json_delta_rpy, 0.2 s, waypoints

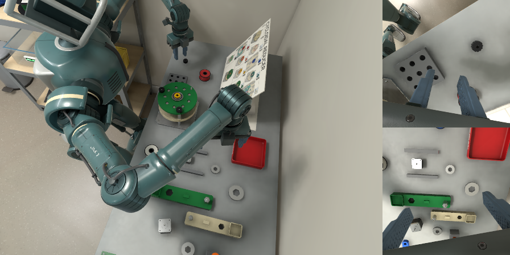R 464 -322 263, -1 0 -100, 100 -2 -1, 110. L 374 224 116, 0 0 -100, 87 50 0, 37. Base. Camera 330 -622 883, 7 50 -86, 100 -8 3

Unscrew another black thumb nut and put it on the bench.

{"right": {"position": {"x": 0.0, "y": 0.1, "z": 0.1}}, "left": {"position": {"x": -8.9, "y": -21.7, "z": 7.1}, "rotation": {"roll": 0.0, "pitch": 0.0, "yaw": -9.5}}, "base": {"forward": -0.1, "left": -0.1, "turn_left": 0.0}}
